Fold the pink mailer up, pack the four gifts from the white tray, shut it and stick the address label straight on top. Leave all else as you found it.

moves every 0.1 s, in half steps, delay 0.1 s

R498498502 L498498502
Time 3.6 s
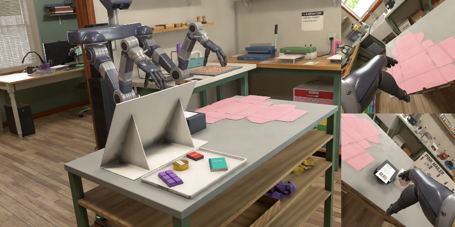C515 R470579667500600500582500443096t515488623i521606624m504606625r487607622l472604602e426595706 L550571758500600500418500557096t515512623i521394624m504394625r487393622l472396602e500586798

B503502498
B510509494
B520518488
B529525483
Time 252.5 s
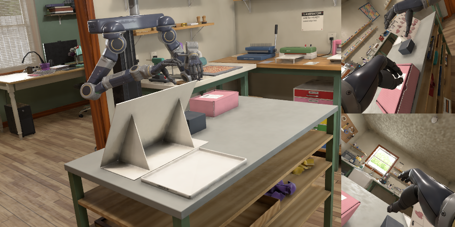C515 R499569700576551460545414476090t515495624i521600626m504599626r488600622l472599605e375591742 L521587746505595471504529596004t515463625i521444625m504444625r488443622l473441609e517596845

R498462502e502462506 L498464502e494462502
R498474502e503466518 L498474502e482468505
R500490502e503482514 Le486484505
Re502496502
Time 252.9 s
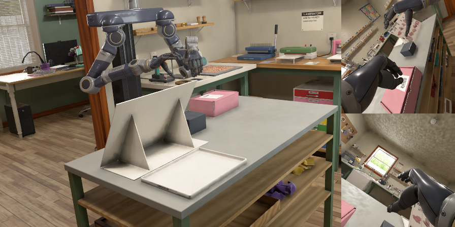C515 R499562700576550460544414476090t515495624i521600626m504599626r488600622l472599605e375583744 L520580746505595471504529596004t515463625i521444625m504444625r488443622l473441609e515588845

hold
hold
hold
L532486530500502500500t500505500i500495500m500495500r500495500l500495500
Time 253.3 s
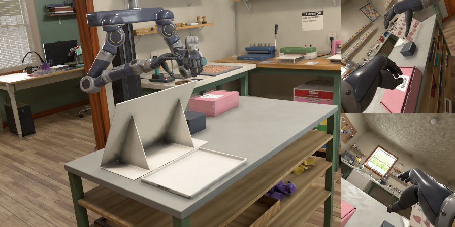C515 R499562700576551460545414476090t515495624i521600626m504599626r488600622l472599605e376582744 L521581746505595471504529596004t515463625i521444625m504444625r488443622l473441609e514588846

R496498502 L565476556504504502500t500513500i500486500m500487500r500492499l500487500
L578474564504504504500t500521500i500481500m500479500r500481500l500481500
L580474562504504504500t500526500i500476501m500477501r500476500l498476500
L577476560504504502500t500527500i500473500m500476501r500472501l499477498
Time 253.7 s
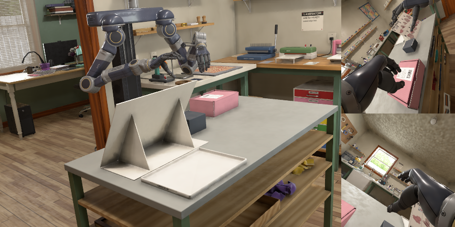C515 R499562700576550460545414476090t515495624i521600626m504599626r488600622l472599605e375582744 L534576757503596473506527596035t515478625i521429625m504427625r487430622l473426610e519584852

L573476560506504502500t500524500i500475500m500474500r500476501l500479495
L574476562506504504500t501518499i500478498m500477499r500480500l501485494e534462534
L574476566504504504500t500513498r500488499l501490495e532460534
L572476564504504502500r500491499l500494497e530462528
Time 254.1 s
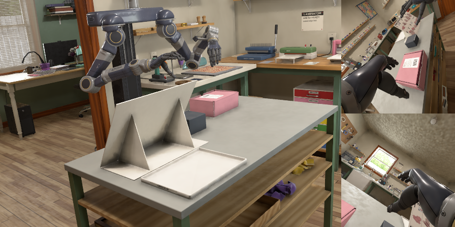C515 R499562700576550460544414476090t515495624i521600626m504599626r488600622l472599605e375582744 L551571771500597476508524597095t515507625i521397625m504397626r487399623l472400605e526576859

L563476557506504502500
L538484534504502502500
hold
hold
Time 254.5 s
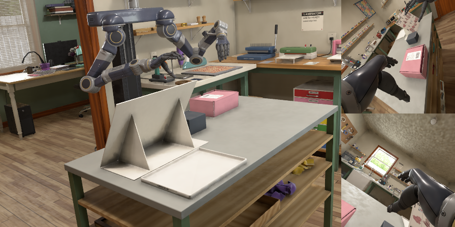C515 R499562701576551460545414476090t515495624i521600626m504599626r488600622l472599605e375582744 L563567781498598478510522597096t515512623i521394624m504394625r487393622l472396602e531570864

hold
hold
hold
hold
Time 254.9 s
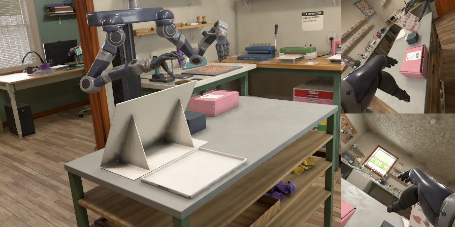C515 R499562700576551460545414476090t515495624i521600626m504599626r488600622l472599605e375582744 L562567781498598479510521597096t515512623i521394624m504394625r487393622l472396602e531569864

hold
hold
hold
hold
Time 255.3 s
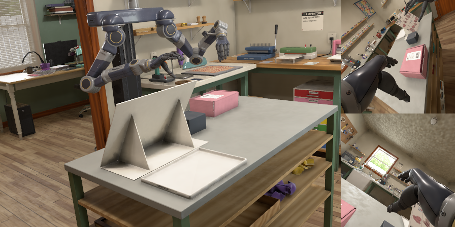C515 R499562700576551460545414476090t515495624i521600626m504599626r488600622l472599605e375582744 L562567781498598479510521597096t515512623i521394624m504394625r487393622l472396602e531569864

hold
hold
hold
hold
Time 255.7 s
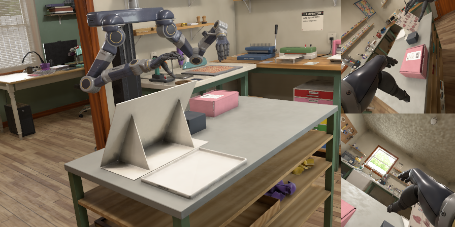C515 R499562700576551460545414476090t515495624i521600626m504599626r488600622l472599605e375582744 L562567781498598479510521597096t515512623i521394624m504394625r487393622l472396602e531569864

done
